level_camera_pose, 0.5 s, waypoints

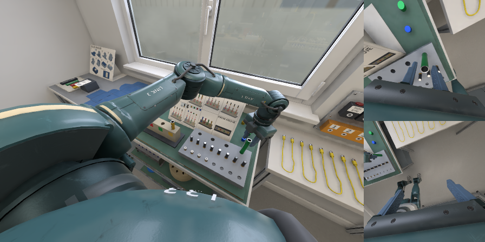R 481 88 -10, 0 100 0, 79 0 -61, 110. L 303 443 333, -1 100 0, 29 0 -96, 36. Base. Head 38 44. Camera 587, 0 70 72, 100 0 0
R620522247500600500579500439110 L576611333499600500529500404036 B500500500 E500500

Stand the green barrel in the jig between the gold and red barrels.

L576611333499600500529500404014 E499500
